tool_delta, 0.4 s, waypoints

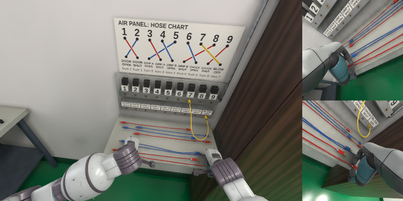R 332 707 343, 18 98 3, 22 -7 97, 7, tips 24 38 133, 26 77 135, 9 54 92. L -79 687 388, -17 98 7, 1 7 -100, 0, tips 24 -44 133, 27 -71 136, 9 -56 79. Base. Camera 708, 3 63 78, 100 -4 0

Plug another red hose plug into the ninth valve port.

R500500502500500500498t500502500i500500501m499500500 L500500500500500500501t501496499i500504498m500500500 B500500500
